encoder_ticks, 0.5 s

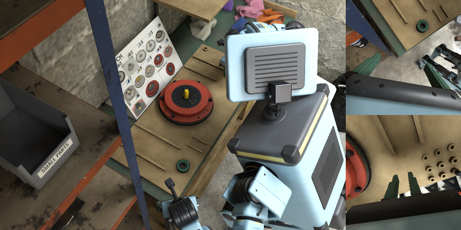R joints 134 64 -86 121 -79 99 -112, 436 -297 96, 0 1 -100, -17 -99 -1, 24. L joints 149 115 -79 138 119 -93 -16, 289 398 154, 33 -35 -88, -72 -70 0, 110. Torso joints 302. Base. Camera 89 724 1237, 31 -48 -82, -84 -55 0
3577,2779,1069,3425,1150,3172,769,24,3745,3355,1150,3620,3399,991,1870,110,302,0,0,2048

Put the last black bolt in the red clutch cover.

3562,2989,1100,3486,1145,3210,554,24,3745,3355,1150,3621,3398,991,1871,110,302,0,0,2048
